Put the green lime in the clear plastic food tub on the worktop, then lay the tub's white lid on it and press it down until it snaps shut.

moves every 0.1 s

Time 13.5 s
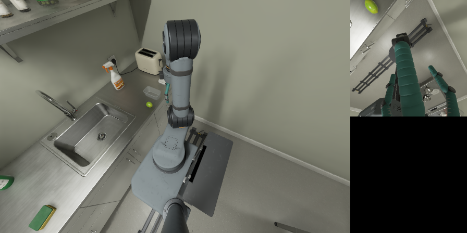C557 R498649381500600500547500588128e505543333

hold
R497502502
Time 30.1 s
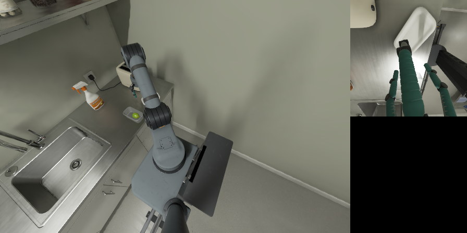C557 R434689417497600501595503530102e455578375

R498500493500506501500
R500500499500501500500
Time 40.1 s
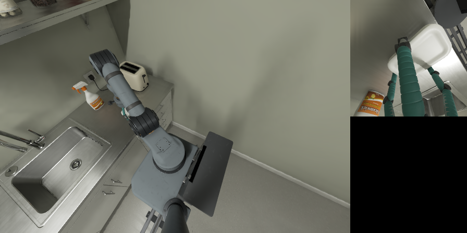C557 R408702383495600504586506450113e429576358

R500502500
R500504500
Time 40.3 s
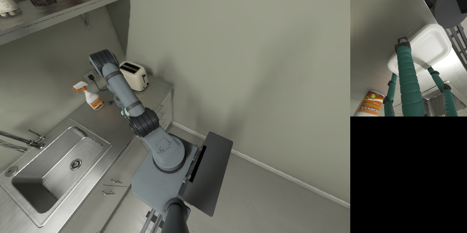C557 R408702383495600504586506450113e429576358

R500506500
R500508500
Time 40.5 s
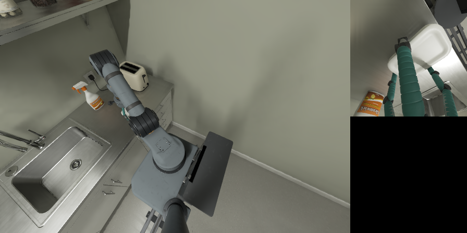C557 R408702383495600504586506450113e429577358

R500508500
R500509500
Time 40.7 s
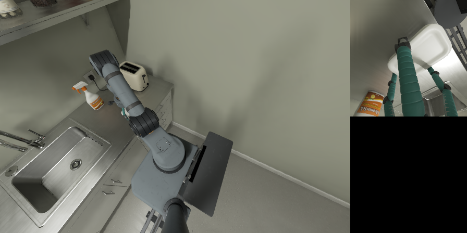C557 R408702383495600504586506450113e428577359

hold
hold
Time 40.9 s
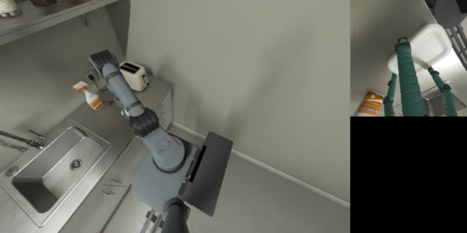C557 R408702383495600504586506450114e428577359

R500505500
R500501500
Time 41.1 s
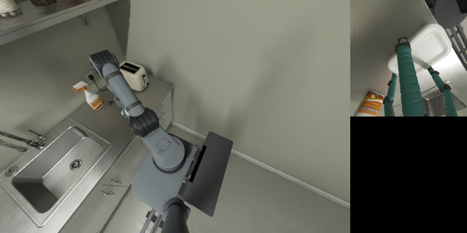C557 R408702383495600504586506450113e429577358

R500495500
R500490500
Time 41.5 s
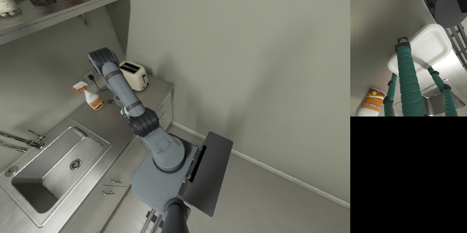C557 R408699383494600504586507450113e430574357

R500497500
hold
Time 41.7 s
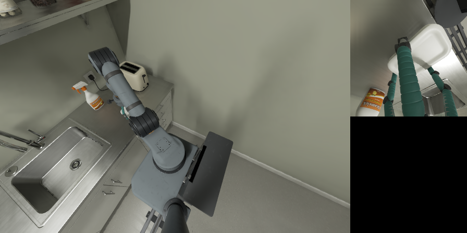C557 R408698383494600504586507450113e431574356

hold
R500504500
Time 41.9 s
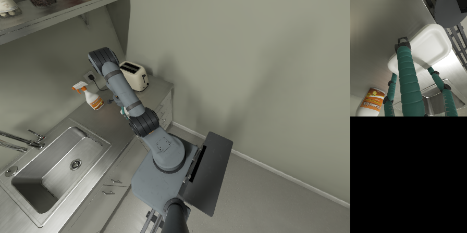C557 R408699383494600504586507450113e431574357

R500509500
R500510500
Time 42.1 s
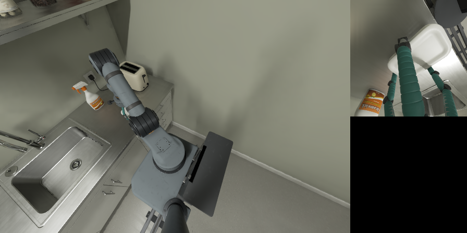C557 R408700383494600504586507450113e430575357

R500506500
R500502500
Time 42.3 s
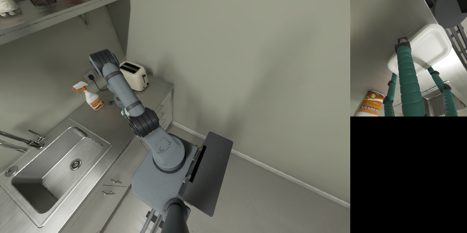C557 R408702383494600504586507450113e430576358

R500501500
hold
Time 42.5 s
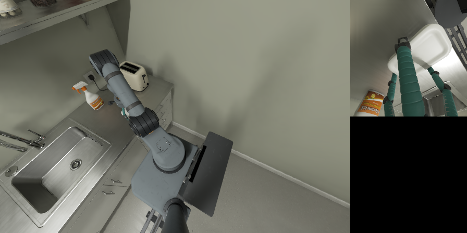C557 R408702383495600504586507450113e429576358

hold
R500501500500500501514
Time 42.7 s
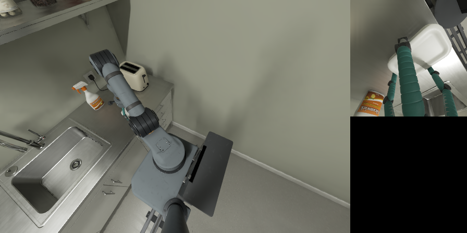C557 R408702383495600504586506450113e429576358

R500500500
hold
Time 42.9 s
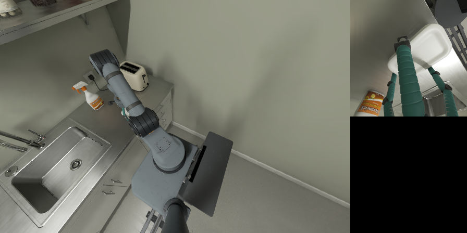C557 R408702383494600504586507450120e429576358

hold
R500497500500500500500
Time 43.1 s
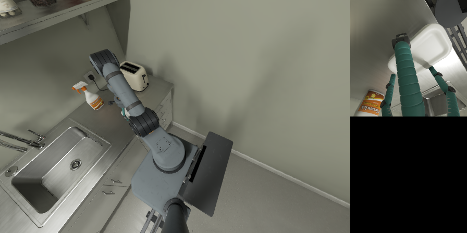C557 R408702383494600504586507450128e430576358

R500494500
R500489500
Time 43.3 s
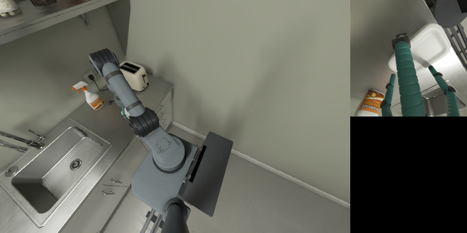C557 R408700383494600504586507450128e430575357

R500483500
R501474499
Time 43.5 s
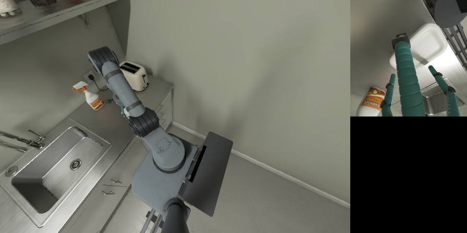C557 R408696383494600504586507450128e431573356

R502466497
R504460493
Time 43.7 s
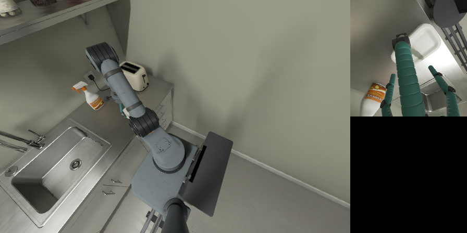C557 R409688382494600504586507450128e434567353

R506459490
R508463489
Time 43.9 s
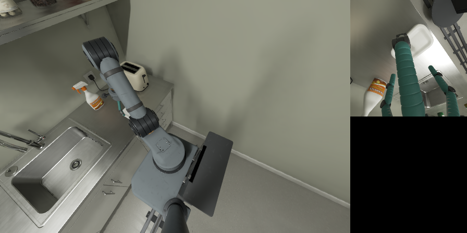C557 R410679380493600504586508450128e437561348

R508470489e517481484
R505478492
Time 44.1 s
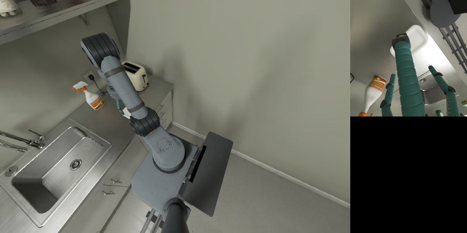C557 R412672377494600504586508450128e441556344

R504486495
R502493497
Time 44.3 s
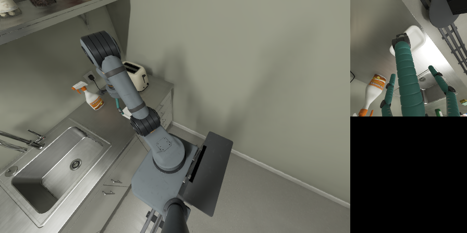C557 R412670376494600504586507450128e443554342

hold
hold
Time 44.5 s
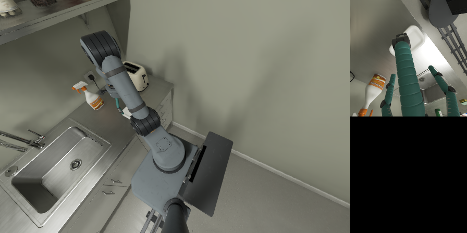C557 R413670376494600504586507450128e444554342

hold
hold
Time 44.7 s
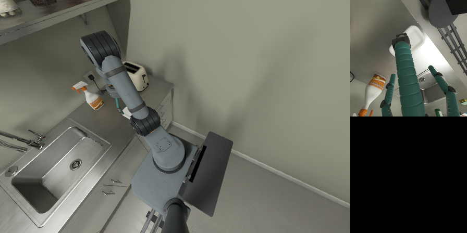C557 R413670376494600504586507450128e443554342

hold
hold
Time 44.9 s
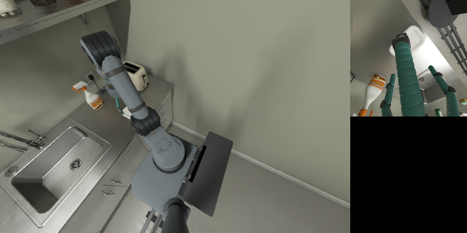C557 R413670376494600504586507450128e443554342

hold
hold
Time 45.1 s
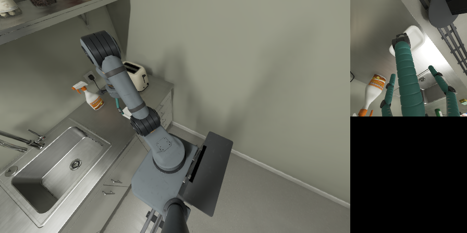C557 R413670376494600504586507450128e443554342

hold
hold
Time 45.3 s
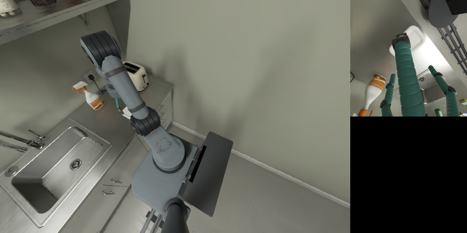C557 R413670376494600504586507450128e443554342

hold
hold
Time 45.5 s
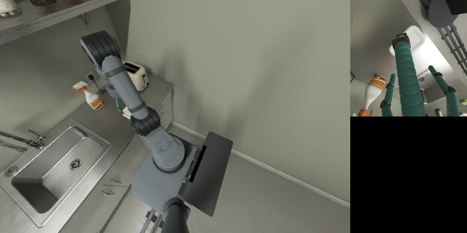C557 R413670376494600504586507450128e443554342

hold
hold
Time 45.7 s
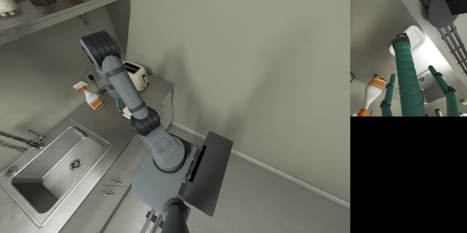C557 R413670376494600504586507450128e443554342

done
